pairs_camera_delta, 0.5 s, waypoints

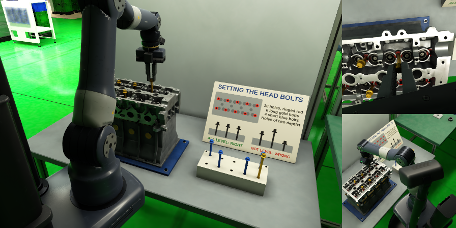R -82 -150 1052, -1 88 48, 98 10 -17, 12. Base. Camera 718, 1 -88 -48

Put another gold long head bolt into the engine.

position x=+0 y=+13 z=+7 rotation rx=+0.1 ry=+0.0 rz=+0.0 grip=-12 | base forward=+0 left=+0 turn_left=+0.0
